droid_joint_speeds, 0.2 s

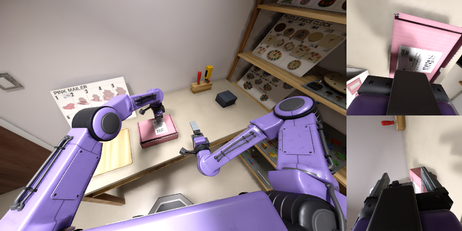R joints 102 43 33 141 -54 116 -6, 446 -181 159, 97 -2 -25, -25 -10 -96, 88. L joints 104 -16 22 46 -1 -70 -30, 605 3 87, 0 0 -100, -99 -16 0, 0. Torso joints 784. Base. Camera 124 -14 695, 63 -11 -77, -17 -99 0

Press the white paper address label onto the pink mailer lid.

[0.53, 0.60, -0.30, 0.18, 0.38, -0.91, 0.14, 0.00, 0.07, 0.01, 0.02, 0.05, 0.02, -0.02, 0.01, 0.99, -0.024, 0.000, 0.000, 0.00]
